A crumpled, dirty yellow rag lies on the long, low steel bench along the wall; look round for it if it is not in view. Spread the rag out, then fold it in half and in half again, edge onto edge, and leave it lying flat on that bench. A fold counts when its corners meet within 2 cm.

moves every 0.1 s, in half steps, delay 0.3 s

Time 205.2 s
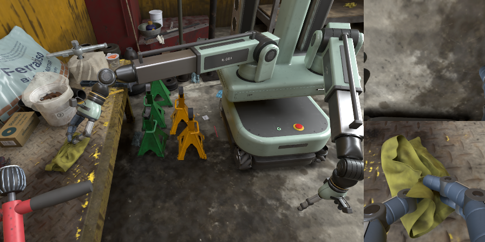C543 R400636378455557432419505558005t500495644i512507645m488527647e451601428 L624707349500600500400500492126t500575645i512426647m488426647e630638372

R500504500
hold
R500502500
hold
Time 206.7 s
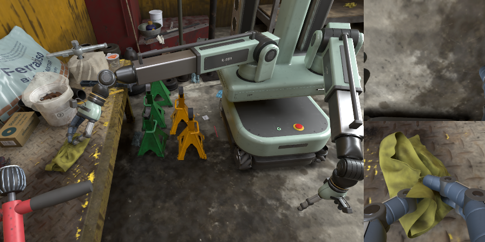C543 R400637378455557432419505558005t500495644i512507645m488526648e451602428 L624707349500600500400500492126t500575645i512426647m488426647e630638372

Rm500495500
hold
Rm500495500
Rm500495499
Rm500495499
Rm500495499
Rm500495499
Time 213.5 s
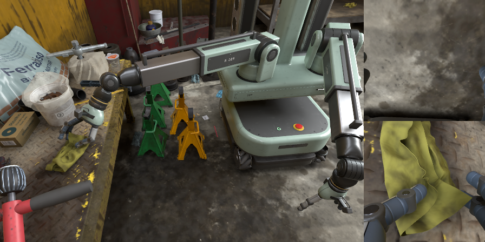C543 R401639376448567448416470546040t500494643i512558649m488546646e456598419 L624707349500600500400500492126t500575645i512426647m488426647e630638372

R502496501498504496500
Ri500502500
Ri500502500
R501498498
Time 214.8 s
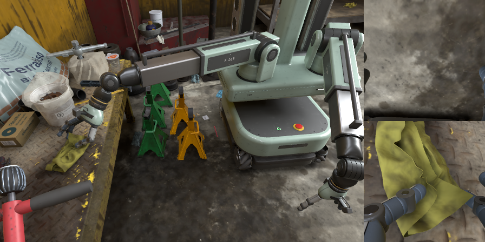C543 R401639377447567448418477553050t500493644i512571647m488551647e456598419 L624707349500600500400500492126t500575645i512426647m488426647e630638372

Rm500503500
hold
Rm500502500
Rm500502500
hold
Rm500502500
hold
Rm500502500
hold
R500496500
R500492500m500502500
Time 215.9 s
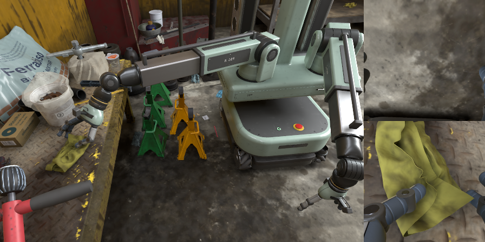C543 R401639377447567448418477553054t500493644i512571647m488559647e456598419 L624707349500600500400500492126t500575645i512426647m488426647e630638372

R500484500
R500476500
R501464498m500502500
R502452497
R501440487500506493500
R501436475497512485500m500502500
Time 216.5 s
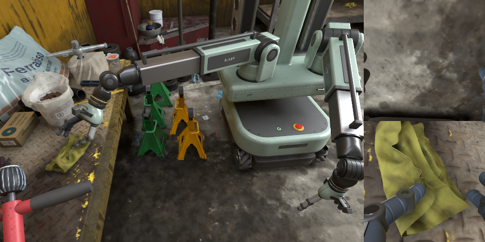C543 R401637377447567448418477553056t500493645i512571647m488560647e456597419 L624707349500600500400500492126t500575645i512426647m488426647e630638372

R501432466497518477500
R503434463496520475500
R504448470498516480500m500502500
R503470483
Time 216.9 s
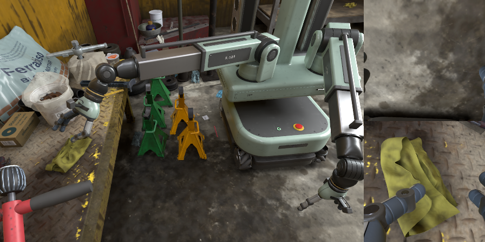C543 R401629375448569449419480555057t500493645i512571647m488562647e455589417 L624707349500600500400500492126t500575645i512426647m488426647e630638372

hold
Rm500502500
hold
R500496500
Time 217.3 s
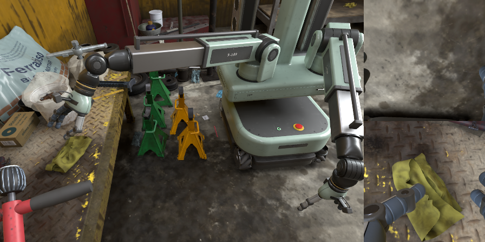C543 R401620370452574452423491563058t500493645i512571647m488564647e453579410 L624707349500600500400500492126t500575645i512426647m488426647e630638372

Rm500502500
hold
R500496500m500502500
Rm500502500
Rm500502500
Rm500502500
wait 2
Ri500499500m500499500
Ri500495501m500495501
hold
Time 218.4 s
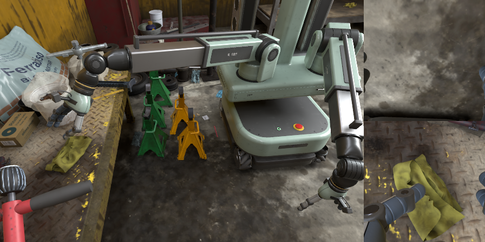C543 R401620370452574453423491563060t500493645i512569647m488569647e452579410 L624707349500600500400500492126t500575645i512426647m488426647e630638372

Ri500495501m500495501
Ri500496501m500496501
Ri500496501m500496501
hold
Ri500497500m500497500
hold
Ri500498500m500498500
Ri500498500m500498500
Ri500498500m500498500
Ri500498500m500498500
Ri500498500m500498500
R502502504499496502500i500498500m500498500
R506510513499490506500i500498500m500498500
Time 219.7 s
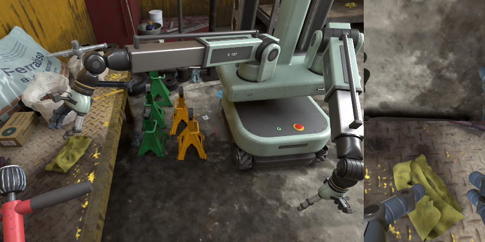C543 R401620370452574453423491563050t500492645i512559648m488559648e452579410 L624707349500600500400500492126t500575645i512426647m488426647e630638372

R508518521497486510500i500498500m500498500
R510522527496482511500i500498500m500498500
R510524527496482511500i500498500m500498500
R510524527495480513500i500498500m500498500
R510524527495480513500i500498500m500498500
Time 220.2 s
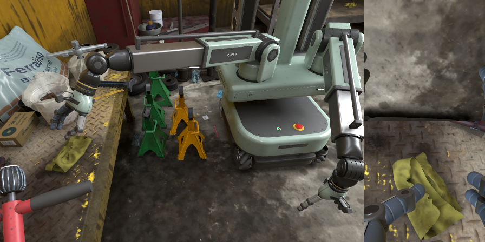C543 R402622371453573450421489560048t500492645i512557648m488557648e453581413 L624707349500600500400500492126t500575645i512426647m488426647e630638372

R510524527495480513500i500498500m500498500
R508518521494484510500m500498500
R505510515i500498500
Rm500498500
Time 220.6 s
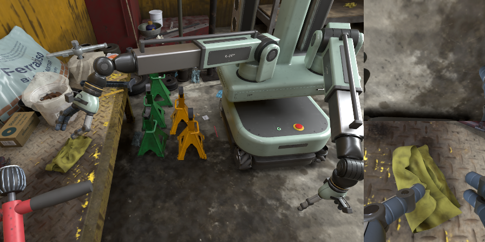C543 R403626376454568443415485551046t500492645i512555648m488555648e455587420 L624707349500600500400500492126t500575645i512426647m488426647e630638372

hold
Ri500498500
Rm500499500
hold
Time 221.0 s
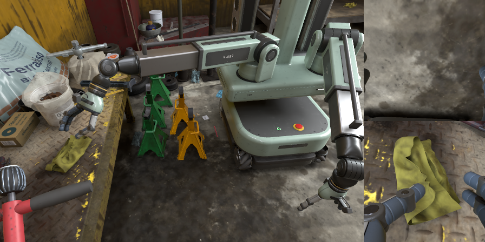C543 R405629378455564438413482546044t500492645i512554648m488554648e455591425 L624707349500600500400500492126t500575645i512426647m488426647e630638372

Ri500499499m500499499
R503498499
Ri500499499m500499499
Ri500498500m500498500
Ri500497500m500497500
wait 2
Ri500499499m500498499
R501498498
R503506499502500501500
R503514499
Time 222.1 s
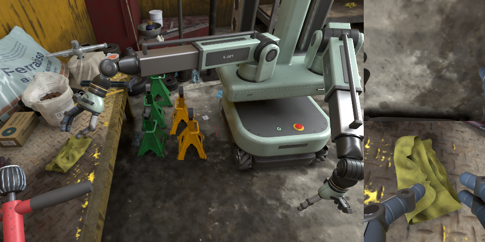C543 R405629378455564438413483546039t500492645i512548647m488548647e456592425 L624707349500600500400500492126t500575645i512426647m488426647e630638372

R504520500503498502500
R503522499502498504500
R503524499
R505524499502500504500
R505524499
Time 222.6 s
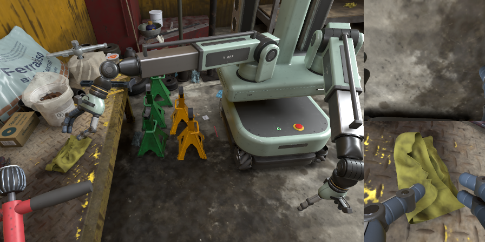C543 R405631378455564438413482545038t500492645i512548646m488547646e456593425 L624707349500600500400500492126t500575645i512426647m488426647e630638372

R504522500
R502516501502500501500
hold
hold
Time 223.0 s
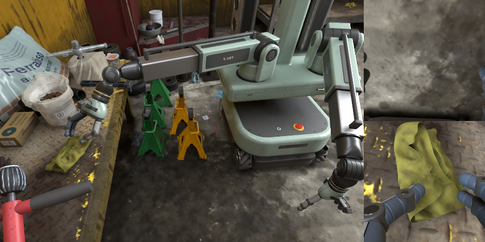C543 R406635378454564439413480544038t500492645i512548646m488547646e457597425 L624707349500600500400500492126t500575645i512426647m488426647e630638372

hold
hold
R500498500498494499500
R500498500497488498500
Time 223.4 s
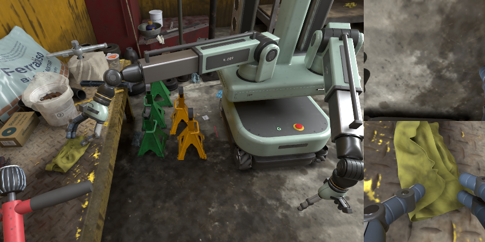C543 R406638378454565439413479544038t500492645i512548646m488547646e457599425 L624707349500600500400500492126t500575645i512426647m488426647e630638372

R497498501498484496500
R498496499498484496500
R497496501496482495500
R499496502496484495500
R499498502498488496500
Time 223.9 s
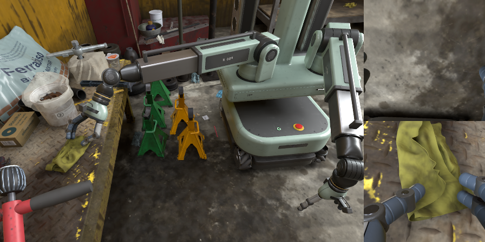C543 R406638378457564436410480540038t500492645i512548646m488547646e455599426 L624707349500600500400500492126t500575645i512426647m488426647e630638372

hold
hold
hold
Rt500502499i500493500m500493500
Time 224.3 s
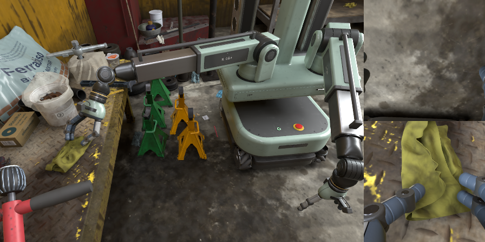C543 R405638378465564432407483532038t500492645i512548646m488547646e450599428 L624707349500600500400500492126t500575645i512426647m488426647e630638372

Rm500494500
Ri500493500m500497501
Ri500493500m500497502
Ri500494500
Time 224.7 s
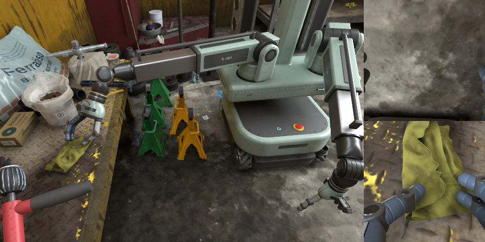C543 R405638378466564431406484531034t500493644i512545646m488545646e450599428 L624707349500600500400500492126t500575645i512426647m488426647e630638372

Ri500494500m500496501
Ri500495500m500495500
Ri500495500m500495500
Ri500495500m500495500
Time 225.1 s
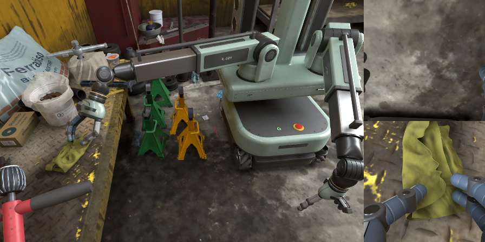C543 R405638378466564431406484531028t500494644i512537646m488541648e450599428 L624707349500600500400500492126t500575645i512426647m488426647e630638372

Ri500495500m500495501
Ri500495500m500495500
Ri500495500m500495500
Ri500495500m500495500
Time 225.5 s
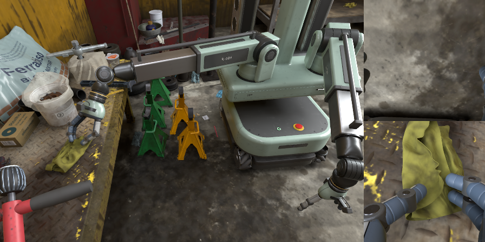C543 R405638378466564431406484531022t500494644i512532646m488536648e450599428 L624707349500600500400500492126t500575645i512426647m488426647e630638372

Ri500495500m500495500
Ri500495500m500495500
Ri500495500m500495500
R501496498501498503500i500495499m500495500
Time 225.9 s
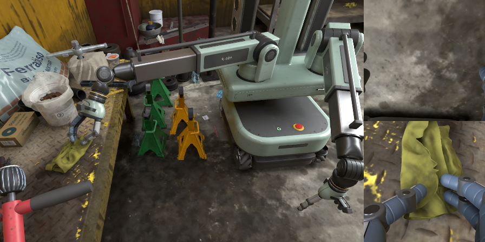C543 R405638378466564431406484531017t500494644i512526646m488530648e450599428 L624707349500600500400500492126t500575645i512426647m488426647e630638372

R501496498502496504500i500495499m500495500
R501496498501496505500i500495499m500495500
R500496500503496506500i500495500m500495500
R502496501503496506500i500495499m500495499
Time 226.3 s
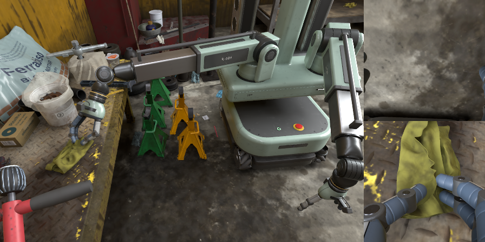C543 R405638378466564431406483530011t500494644i512520646m488525648e450599428 L624707349500600500400500492126t500575645i512426647m488426647e630638372

R502496501503496506500i500495499m500494499
R503496499503496506500i500495499m500494499
R501496498i500495499m500495499
R501496498502496504500i500495499m500495499
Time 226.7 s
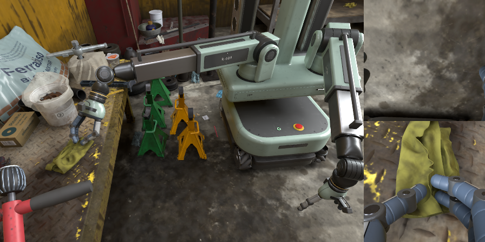C543 R405638378466564432406479528006t500494644i512515645m488519648e450599428 L624707349500600500400500492126t500575645i512426647m488426647e630638372

R500494500503496506500i500495499m500495499
R500494500503496506500i500495499m500495499
R500496500503496506500i500495499m500495499
R501496498503496506500i500495499m500495499
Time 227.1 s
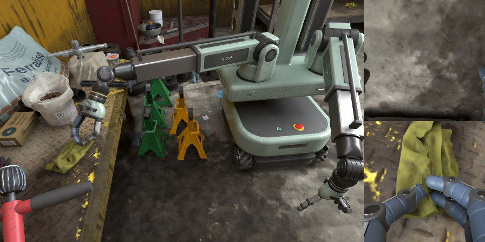C543 R405637378465564432406476526000t500494644i512509644m488514647e450599428 L624707349500600500400500492126t500575645i512426647m488426647e630638372

R503496499503496506500i500495498
R503496499503496506500i500495498
Ri500495498
R500496500502496504500
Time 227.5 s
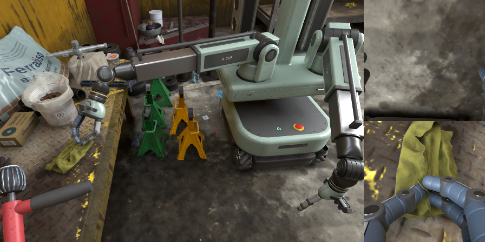C543 R405637378464564432407472523000t500493644i512506644m488509646e451598428 L624707349500600500400500492126t500575645i512426647m488426647e630638372

R500496500502496504500
R500496500502496504500
hold
hold
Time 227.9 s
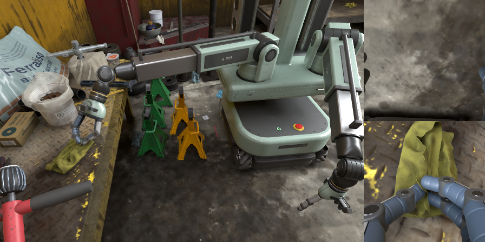C543 R406637378464564432407469520000t500492645i512504643m488508646e451598428 L624707349500600500400500492126t500575645i512426647m488426647e630638372

hold
R500494500494510494500
R499492502487518486500
R498490503482524480500
R497490505481528477500m500498499
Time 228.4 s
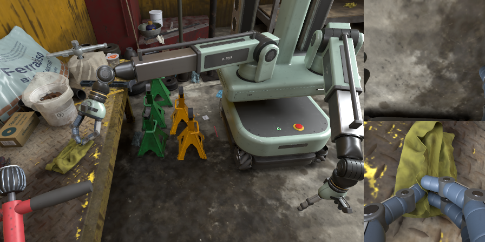C543 R405637378464564432407468519000t500492645i512504643m488508646e451598428 L624707349500600500400500492126t500575645i512426647m488426647e630638372

R498488503481528477500
R498488503481528477500
R498488503480528479500
R498488503480526479500
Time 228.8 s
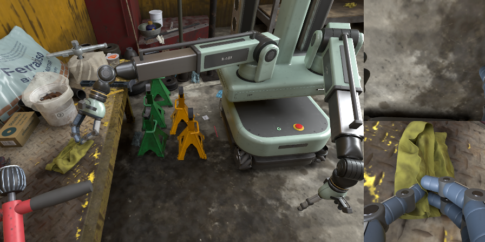C543 R405636378462562431408479532000t500492645i512504643m488508646e452598429 L624707349500600500400500492126t500575645i512426647m488426647e630638372

R499492502486518485500
hold
hold
hold
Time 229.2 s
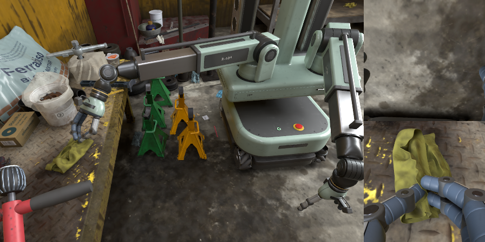C543 R404634379459560431412496548000t500492645i512504643m488508646e453598429 L624707349500600500400500492126t500575645i512426647m488426647e630638372

hold
Rt500504498m500503499
hold
hold
Rm500503500
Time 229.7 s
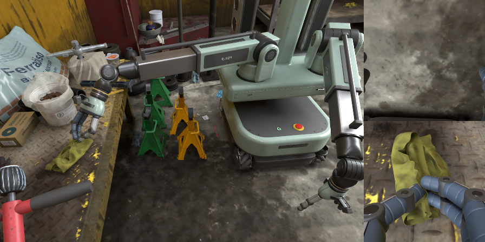C543 R404634379458559431414501552000t500492645i512504643m488508646e453598430 L624707349500600500400500492126t500575645i512426647m488426647e630638372

Rm500504500
Rm500504500
Rm500504500
Rm500505501
Rm500505501
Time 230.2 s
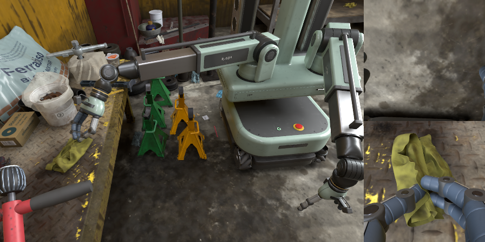C543 R404634379458559431414500552000t500493644i512504643m488512645e453598430 L624707349500600500400500492126t500575645i512426647m488426647e630638372

Rm500505501
Rm500505500
Rm500505500
Rm500505500
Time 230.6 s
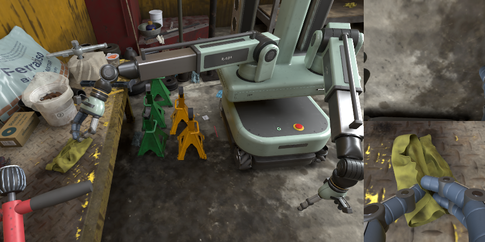C543 R404634379458559431414500552001t500493644i512504643m488518646e453598430 L624707349500600500400500492126t500575645i512426647m488426647e630638372

Rm500505500
Rm500506500
Rm500506500
R500496500500502500500m500506500
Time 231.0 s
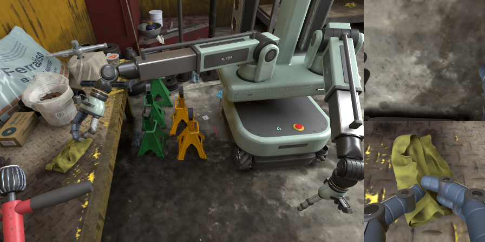C543 R404634379458559431414500552004t500493644i512504643m488523646e453598430 L624707349500600500400500492126t500575645i512426647m488426647e630638372

R497498501m500506500
R497498501498502499500m500506500
R497498501
R496498502499502497500
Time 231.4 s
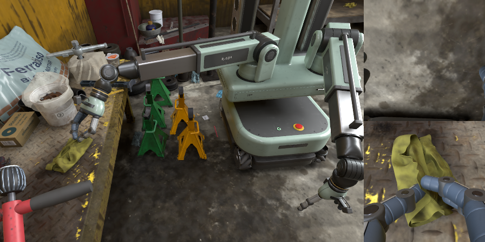C543 R404634379458559431415500552007t500493644i512504643m488530646e453598430 L624707349500600500400500492126t500575645i512426647m488426647e630638372

R496496502499502497500
R495496501
R497496501498502499500
R497498501
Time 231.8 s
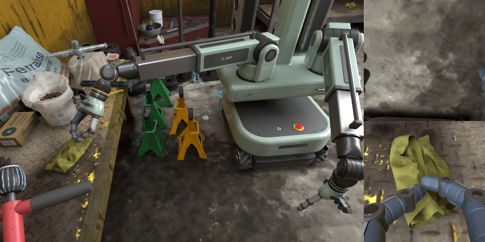C543 R404634379458559431415501553010t500493644i512504643m488535646e453599430 L624707349500600500400500492126t500575645i512426647m488426647e630638372

hold
hold
hold
hold
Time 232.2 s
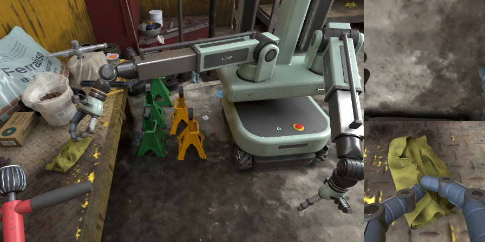C543 R403634379458559431416503554010t500493644i512504643m488535646e452598430 L624707349500600500400500492126t500575645i512426647m488426647e630638372

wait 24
Rm500507500
hold
Rm500507500
Rm500507500
Rm500507500
Rm500507500
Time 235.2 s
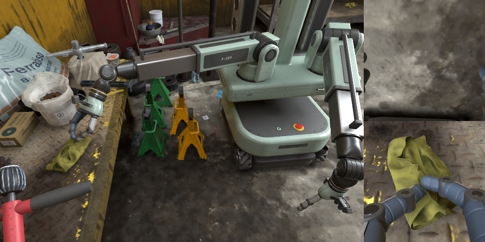C543 R403634379458559431416503554012t500493644i512504643m488540646e452599430 L624707349500600500400500492126t500575645i512426647m488426647e630638372

Rm500506500
hold
Rm500503500
Rm500502500
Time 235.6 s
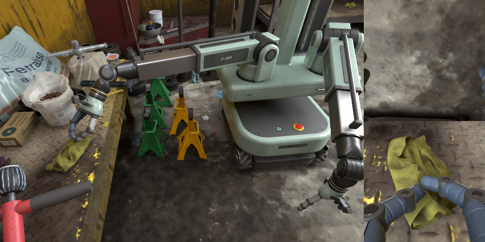C543 R403634379458559431416503554016t500493644i512504643m488547646e452599430 L624707349500600500400500492126t500575645i512426647m488426647e630638372

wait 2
R506496501502500492500
R511494502504500486500
R514494504507500481500
R514494504508500479500
R514494504508500479500
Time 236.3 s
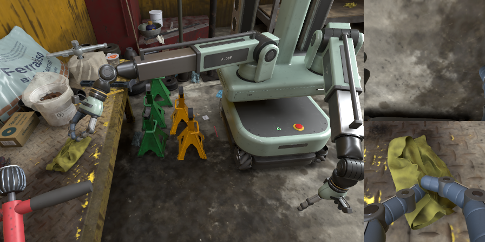C543 R403634379458559431416503554018t500493644i512504643m488552646e452598430 L624707349500600500400500492126t500575645i512426647m488426647e630638372

R514494504507502481500
R510496503504502486500
R506498501502500492500
hold
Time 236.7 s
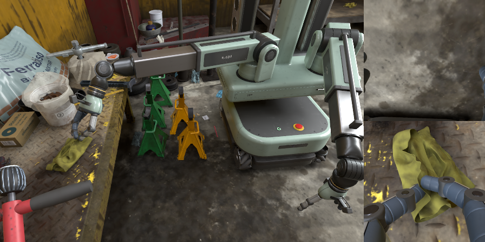C543 R405634380465566433417511554018t500493644i512504643m488552646e450595429 L624707349500600500400500492126t500575645i512426647m488426647e630638372

hold
R502496501
hold
hold
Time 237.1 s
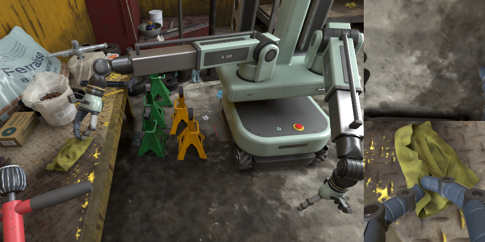C543 R406634380469569435418515555018t500493644i512504643m488552646e449593428 L624707349500600500400500492126t500575645i512426647m488426647e630638372

hold
R503502499
R503506499
R504510498
R503508499
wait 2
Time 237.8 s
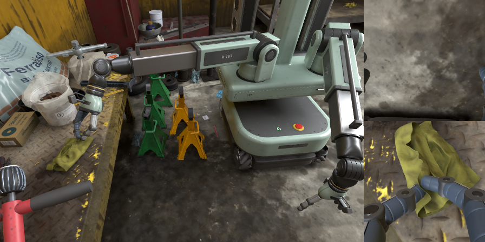C543 R407634380470569435418515555018t500493644i512504643m488552646e449593429 L624707349500600500400500492126t500575645i512426647m488426647e630638372

R500500500
hold
hold
hold
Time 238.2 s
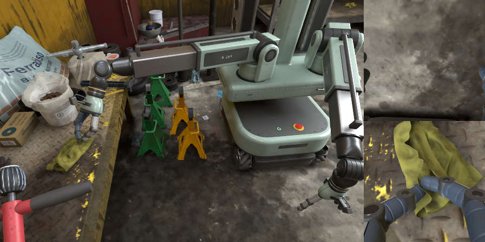C543 R407635380470569435418515555018t500493644i512504643m488552646e449594428 L624707349500600500400500492126t500575645i512426647m488426647e630638372

Rm500501500
Rm500502501
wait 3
Rm500502499
hold
R497498498
R492498498m500502499
R489498498
R487498499m500501499
R487496499m500499500
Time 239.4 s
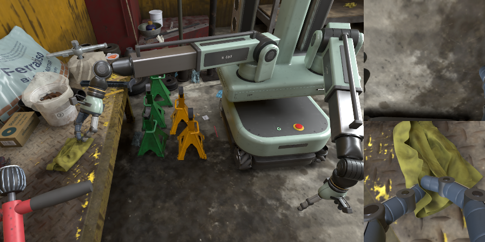C543 R407636380469569435418515555018t500493644i512504643m488553647e449594428 L624707349500600500400500492126t500575645i512426647m488426647e630638372

R487496499
R487496499m500498502
R487498499m500499501
R488498500
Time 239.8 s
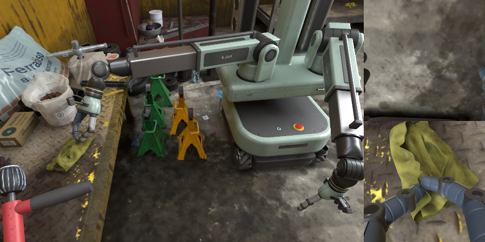C543 R405636380470569435418515555019t500493644i512504643m488554646e447595428 L624707349500600500400500492126t500575645i512426647m488426647e630638372

hold
Rm500501500
Rm500502499
Rm500503499
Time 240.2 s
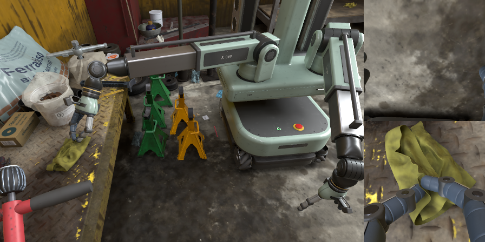C543 R402636380470569435418515555018t500493644i512504643m488552647e445594428 L624707349500600500400500492126t500575645i512426647m488426647e630638372

Rm500504499
R501496498m500504500
R501492498
R501488498m500501501
R500486500m500498501
R500486500500498500500m500497500
R500490500500488500500
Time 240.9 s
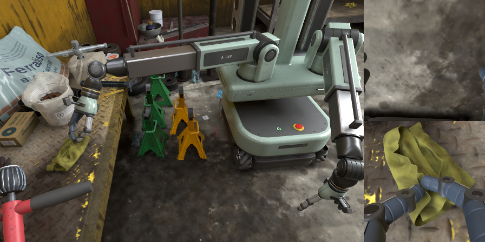C543 R402635380469569435418515555020t500493644i512504643m488555646e444594428 L624707349500600500400500492126t500575645i512426647m488426647e630638372

R498494499500480500500
R497498498499474502500
R497500498499472502500
R497500498500472500500
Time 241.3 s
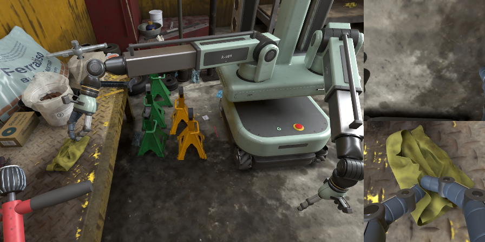C543 R402634380471570434417515553018t500493644i512504643m488553647e443593428 L624707349500600500400500492126t500575645i512426647m488426647e630638372

R497500498500476500500
R498498499500484500500
hold
hold
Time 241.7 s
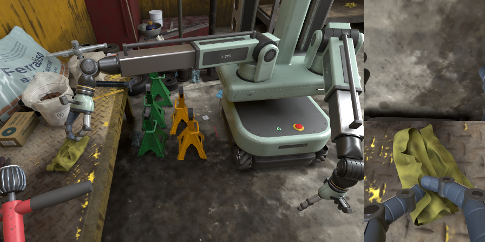C543 R401634379481569430409515540018t500493644i512504643m488553646e437593429 L624707349500600500400500492126t500575645i512426647m488426647e630638372

hold
R502496504497512501500
R504496505496522500500
R506496506494532499500
